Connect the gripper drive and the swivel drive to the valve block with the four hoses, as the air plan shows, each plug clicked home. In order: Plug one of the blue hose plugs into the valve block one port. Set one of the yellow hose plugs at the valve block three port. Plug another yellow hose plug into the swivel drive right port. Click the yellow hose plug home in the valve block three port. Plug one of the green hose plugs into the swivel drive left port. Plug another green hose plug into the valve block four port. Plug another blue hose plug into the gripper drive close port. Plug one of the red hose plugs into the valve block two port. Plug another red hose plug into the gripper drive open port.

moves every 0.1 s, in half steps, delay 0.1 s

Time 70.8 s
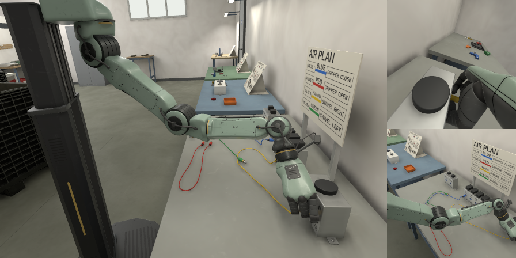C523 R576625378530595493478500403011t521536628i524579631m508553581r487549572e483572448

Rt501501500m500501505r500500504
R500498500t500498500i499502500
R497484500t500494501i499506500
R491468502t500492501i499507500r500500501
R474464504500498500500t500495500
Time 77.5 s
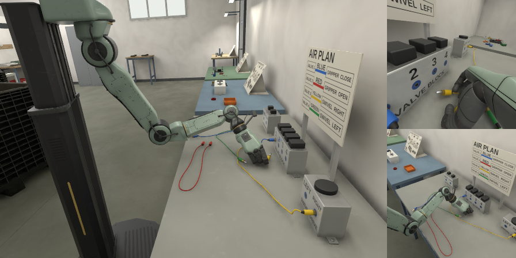C523 R571637475547588503508499400022t522528629i523585631m508553589r487548580e455601489

R487470504
R488464505i500499500
R491468505i500499500
R493478504
R497488503
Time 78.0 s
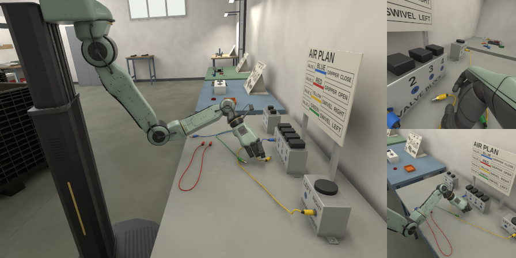C523 R568629476547588503508499400022t522528629i522585631m508553589r487548580e453602489

hold
hold
hold
hold
R499498490501488501500t500503500i500496500
R497496479501476504500t501505500i501495500
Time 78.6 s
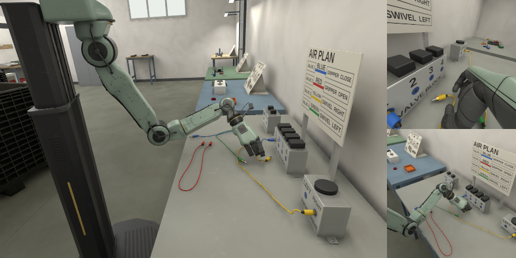C523 R568628476546589504509500400022t522528629i522585631m508553589r487548580e453602489

R496496471500468506500t500504500
R496496469498464507500t500503500i500498500
R497496473500466506500t499500500
R497496479500474503500t500501499i500496499m500500499r500500499
R498498489499486501500t500499500i500499500m500500501r500500501
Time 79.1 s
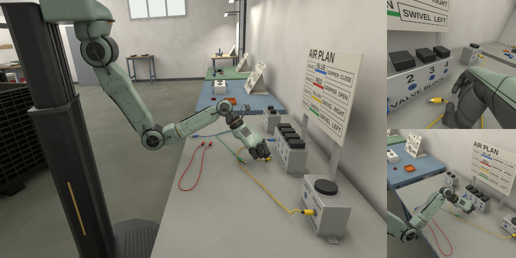C523 R567627469538591517538501408014t522533629i523580631m508553589r487548580e449604483

Rt500501500i500498500m500500501r500500501
Ri500501500
Ri500501500
Rr500500499
hold
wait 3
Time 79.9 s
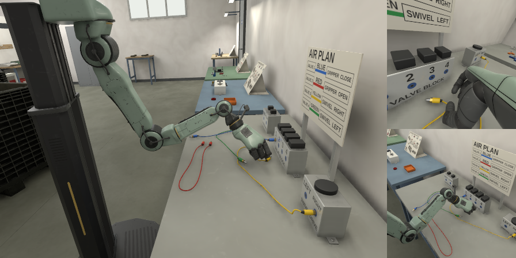C523 R567627469537591517542500409013t522534628i523579630m508553590r487548579e448604482

R499500501
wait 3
R511506503
R523514511
R536522516
R540526518
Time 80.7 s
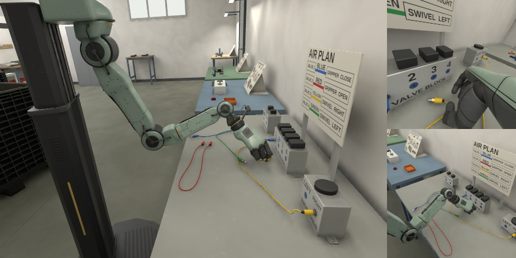C523 R569628470537591517542500409013t522534628i523579630m508553590r487548579e449604482

R533530516
R522530513
R510528505
R503522500
R500512500
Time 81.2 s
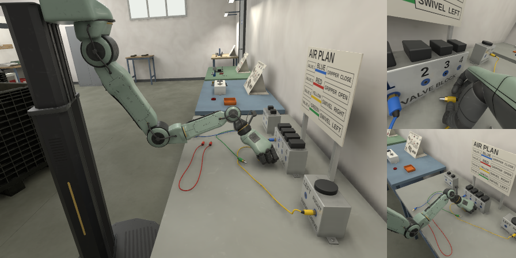C523 R577636473537591517542500409013t522534628i523579630m508553590r487548579e455601484

hold
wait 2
Rt500499501
hold
hold
Rt500503500i500497500
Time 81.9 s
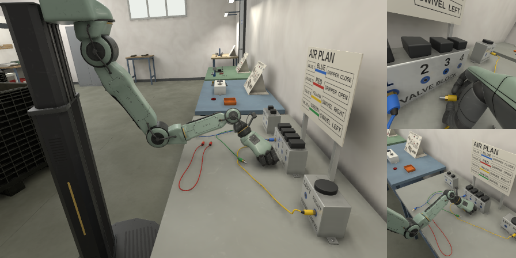C523 R577637473537591517542500409013t522534628i523579630m508553590r487548579e454601484

Rt500504500i501495500
Rt500504500
Ri501495500
Rt499502500i500495500
Ri500495500
